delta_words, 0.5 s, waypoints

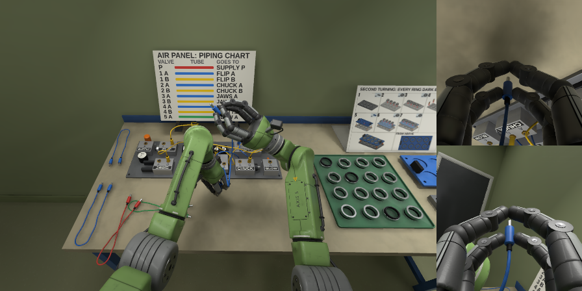R 11 336 455, -84 -47 28, 45 -29 84, 0, tips 19 -7 146, 18 6 146, -18 12 147, -18 -12 147. L -4 662 429, 21 98 2, -71 14 69, 0, tips 18 6 146, 18 -6 146, -18 -14 146, -18 10 147. Base. Head 0 46. Camera 744, 0 72 70, 100 0 0

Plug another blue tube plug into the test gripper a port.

R down 70 near 7 tipaway 16 cw 14 tipright 27t500503499i500495498m500493497r500508497 L left 75 up 31 away 25 tipaway 7 ccw 2 tipleft 1t500496498i500506497m500509497r500491497 B500500500
